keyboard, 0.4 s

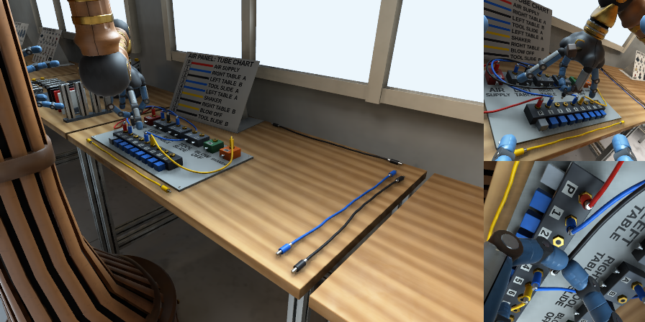R -400 391 1164, 0 100 0, 87 0 50, 0, tips 0 -8 164, 129 0 171, 0 10 164, -121 0 175. L -665 261 1173, 98 -2 19, 5 -95 -32, 195, tips 0 110 179, 110 0 179, 0 -109 179, -109 0 179. Camera 505, 0 44 90, 100 0 0

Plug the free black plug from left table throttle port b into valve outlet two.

R> d1 f11 q1
